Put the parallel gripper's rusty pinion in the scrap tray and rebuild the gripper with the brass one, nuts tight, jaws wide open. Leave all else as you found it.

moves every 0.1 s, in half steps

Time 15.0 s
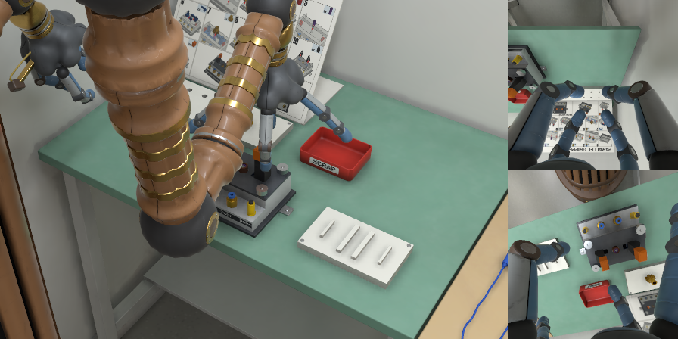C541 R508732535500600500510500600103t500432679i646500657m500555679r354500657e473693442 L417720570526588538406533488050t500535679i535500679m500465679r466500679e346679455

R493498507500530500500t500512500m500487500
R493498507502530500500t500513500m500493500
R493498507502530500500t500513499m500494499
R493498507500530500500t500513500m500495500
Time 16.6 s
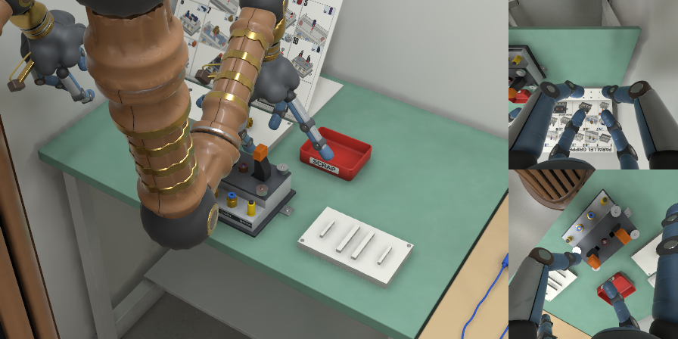C541 R505732540500600500556500583063t500458679i643500661m500541679r357500661e473692445 L417720570526588538406533488050t500535679i535500679m500465679r466500679e346679455

R500514496t500497500
R502520496m500501500
R502526498
R502528500
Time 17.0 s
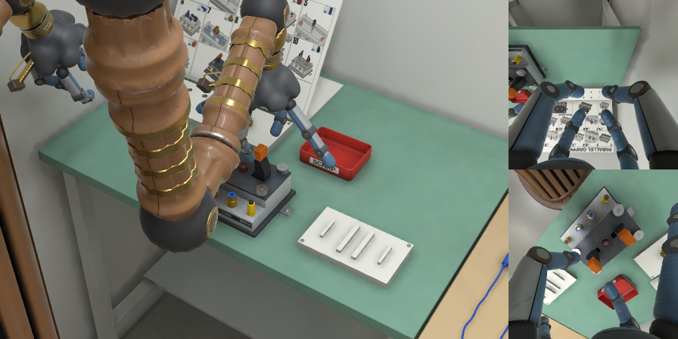C541 R505737540500600500556500583069t500455679i646500658m500545679r354500658e473693444 L417720570526588538406533488050t500535679i535500679m500465679r466500679e346679455

R500528500
R498528498500500498500
R498528496
R500528498
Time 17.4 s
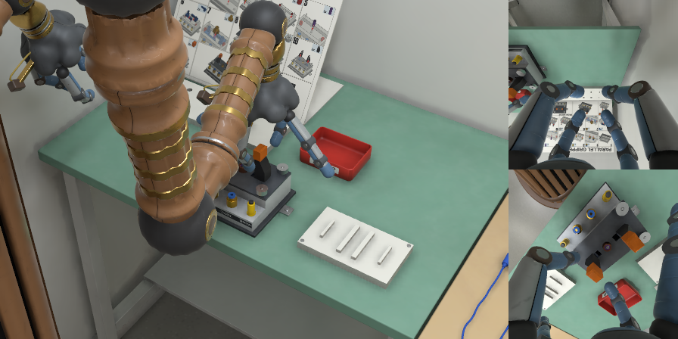C541 R505744540501600500556500583069t500455679i646500658m500545679r354500658e473693443 L417720570526588538406533488050t500535679i535500679m500465679r466500679e346679455

R500526498
R500522498
R498516496
R498508498
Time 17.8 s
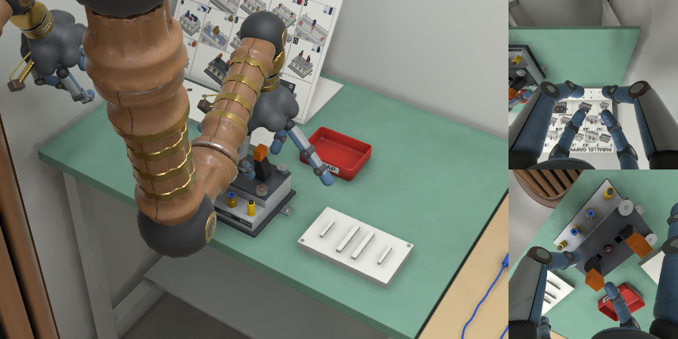C541 R505749540501600500556500583069t500455679i646500658m500545679r354500658e473693442 L417720570526588538406533488050t500535679i535500679m500465679r466500679e346679455

hold
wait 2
Rt500505500m500495500
hold
Rt500505500m500495500
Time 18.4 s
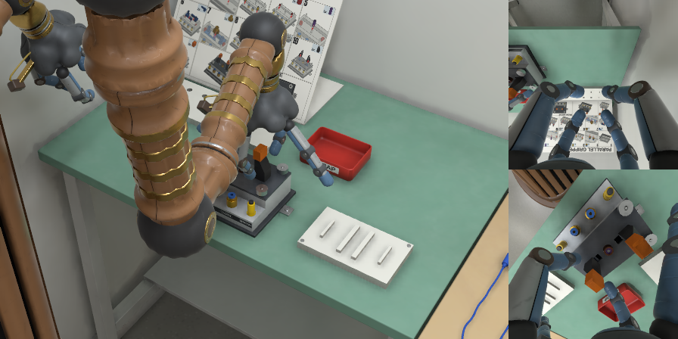C541 R505749540501600500556500583062t500459679i646500658m500541679r354500658e473693442 L417720570526588538406533488050t500535679i535500679m500465679r466500679e346679455

Rt500505500m500495500
Rt500505500m500495500
Rt500505500m500495500
Rt500505500m500495500
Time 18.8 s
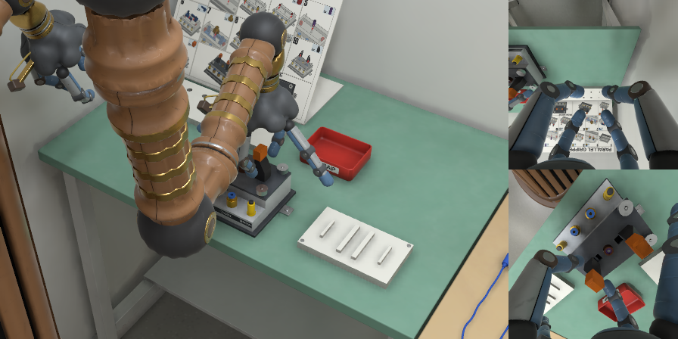C541 R505749540501600500556500583052t500464679i646500658m500536679r354500658e473693442 L417720570526588538406533488050t500535679i535500679m500465679r466500679e346679455

Rt500505500m500495500
Rt500505500m500495500
Rt500505500m500494500
Rt500505500m500494500
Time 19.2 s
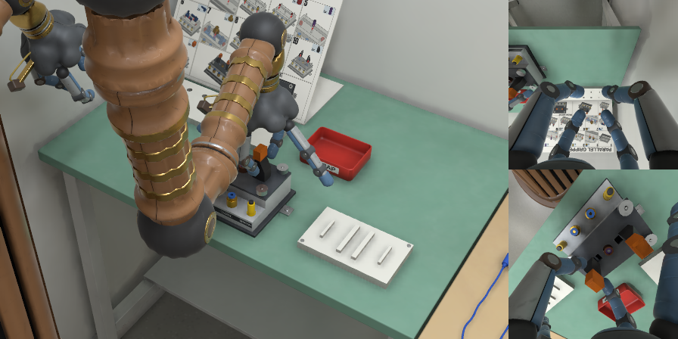C541 R505749540501600500556500583039t500471679i646500658m500530679r354500658e473693442 L417720570526588538406533488050t500535679i535500679m500465679r466500679e346679455

Rt500505500m500494500
Rt500505500m500494500
Rt500505500m500494500
Rt500505500m500494500
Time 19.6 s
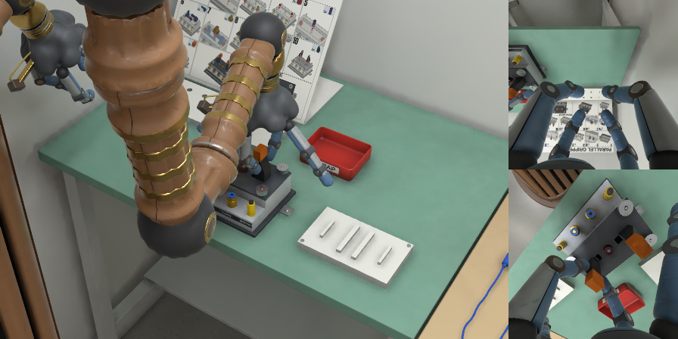C541 R505749540501600500556500583026t500478679i646500658m500523679r354500658e473693442 L417720570526588538406533488050t500535679i535500679m500465679r466500679e346679455

Rt500501500m500494500
R500500498t500499500m500494500
Rt500506497i499500501m500492496r501500501
Rt500516491i495500504m500480487r505500504
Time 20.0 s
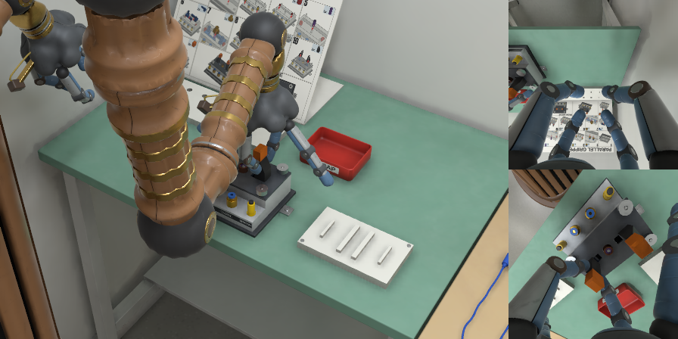C541 R505749540501600500556500583020t500478679i646500658m500518680r354500658e473693442 L417720570526588538406533488050t500535679i535500679m500465679r466500679e346679455

Rt500525485i493500506m500469477r507500506
Rt500525484i492500506m500466475r508500506
Ri492500506r508500506
Rt500524485i492500506m500467476r508500506
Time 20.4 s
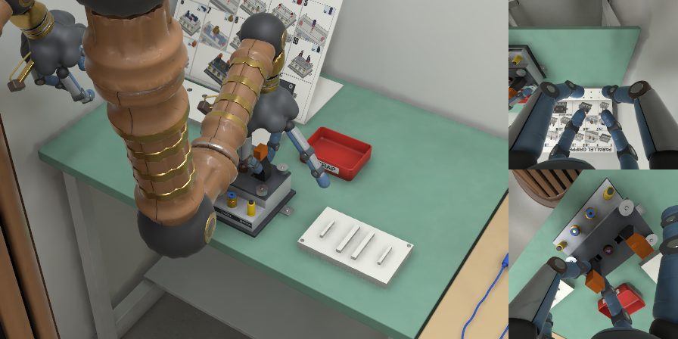C541 R505749540501600500556500583017t500481678i637500665m500518679r363500665e473693442 L417720570526588538406533488050t500535679i535500679m500465679r466500679e346679455

Ri492500505r508500505
Ri492500505r508500505
R500496498i492500505r508500505
R500492498i492500505r508500505
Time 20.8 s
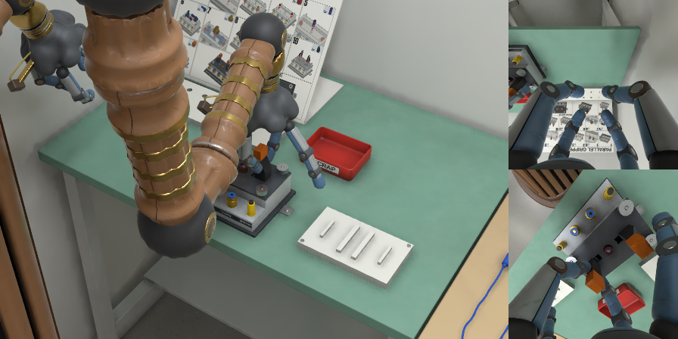C541 R505749540501600500556500583017t500481678i627500671m500518679r373500671e473693442 L417720570526588538406533488050t500535679i535500679m500465679r466500679e346679455

R500490498i491500505r509500505
R500486498
R498482498
R498488498i496500502r504500501
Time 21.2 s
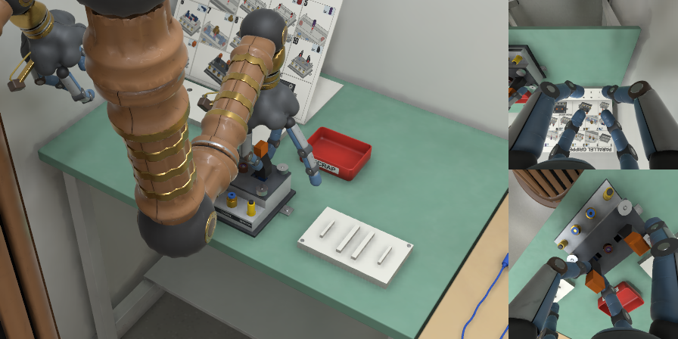C541 R505747540501600500556500583017t500481678i619500676m500518679r381500676e473693442 L417720570526588538406533488050t500535679i535500679m500465679r466500679e346678455

R498490498
R500490498
R500490498
R500490498
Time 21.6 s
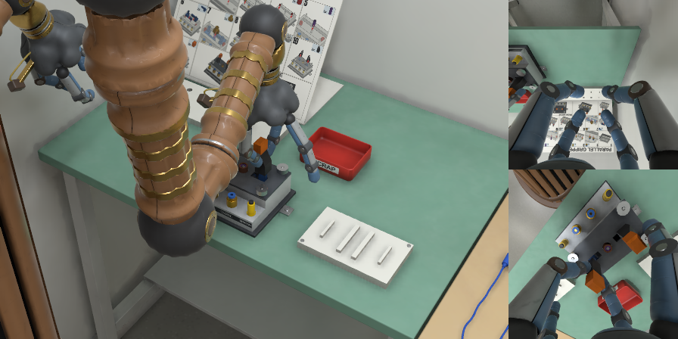C541 R505745540501600500556500583017t500481678i616500677m500518679r384500676e473693443 L417720570526588538406533488050t500535679i535500679m500465679r466500679e346679455

R498488498
R498488498
R498488498
R500490498
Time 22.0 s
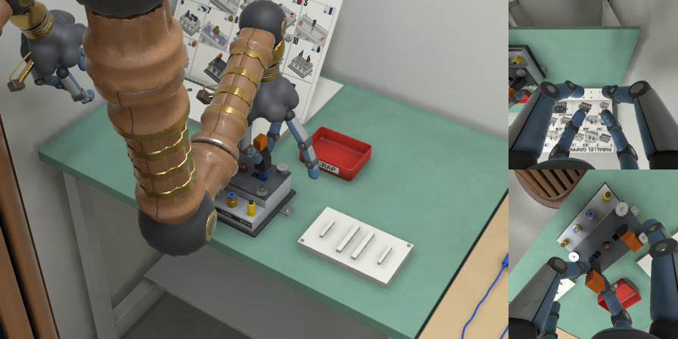C541 R505743540501600500556500583017t500481678i616500677m500518679r384500676e473693443 L417720570526588538406533488050t500535679i535500679m500465679r466500679e346679455

R500490498
R500490498
R500492498
hold
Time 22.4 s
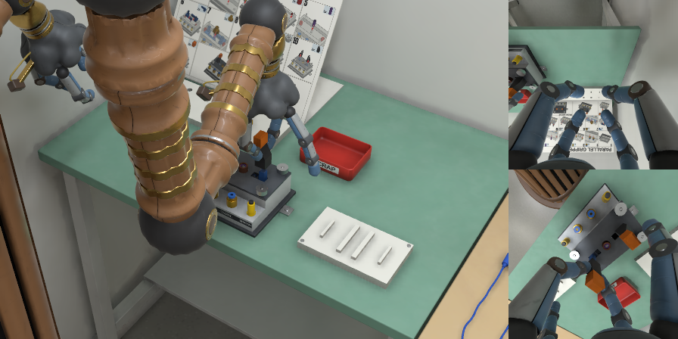C541 R505741540501600500556500583017t500481678i616500677m500518679r384500676e473693443 L417720570526588538406533488050t500535679i535500679m500465679r466500679e346679455

hold
hold
R498488498
R500476498
R514464497
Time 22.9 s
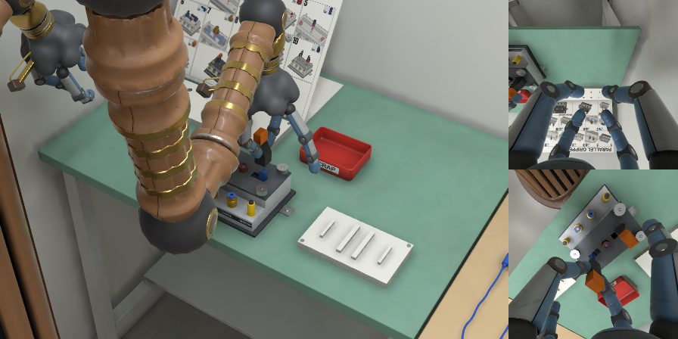C541 R505738540501600500556500583017t500481678i616500677m500518679r384500676e473693444 L417720570526588538406533488050t500535679i535500679m500465679r466500679e346679455

R533460495
R557474489
R578490485
R586498484
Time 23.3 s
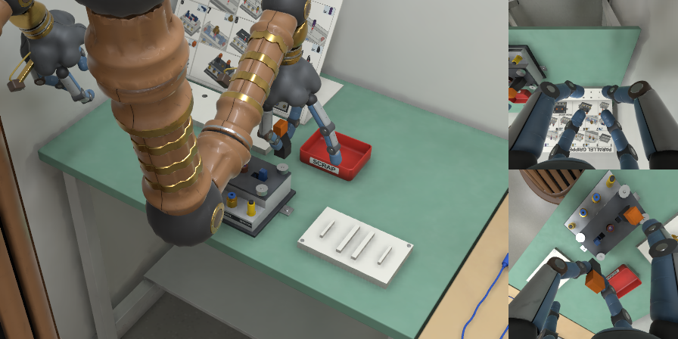C541 R517733538500600500556500583017t500481678i616500677m500518679r384500676e476692447 L417720570527588538406533488050t500535679i535500679m500465679r466500679e346679455

R586500484
R584504484
R582506483
R580512483
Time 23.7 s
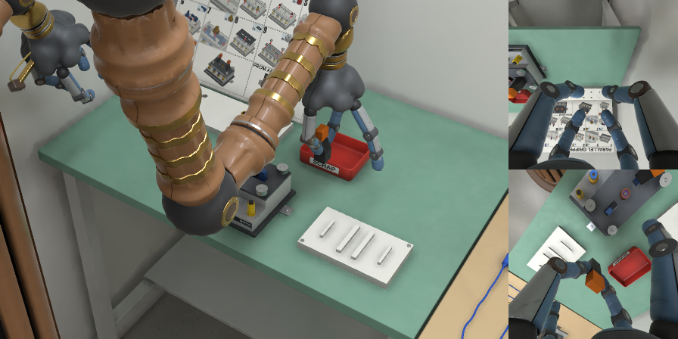C541 R536734535500600500556500583017t500481678i616500677m500518679r384500676e481690451 L417720570526588538406533488050t500535679i535500679m500465679r466500679e346678455

R580518485
R580520485e522488524
R580520485e524488526
R580518487
